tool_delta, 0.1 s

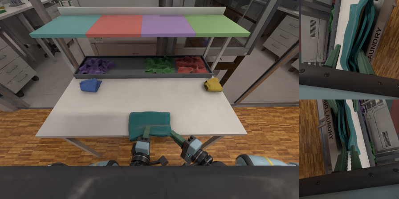R 110 499 184, -62 24 75, 1 -95 30, 9. L -8 489 194, 17 31 94, -1 95 -31, 41. Base. Head 0 52. Camera 1337, 0 78 62, 100 0 0

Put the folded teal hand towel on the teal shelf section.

R500500500500500500499 L487499497500500500500 B500500500 E500500
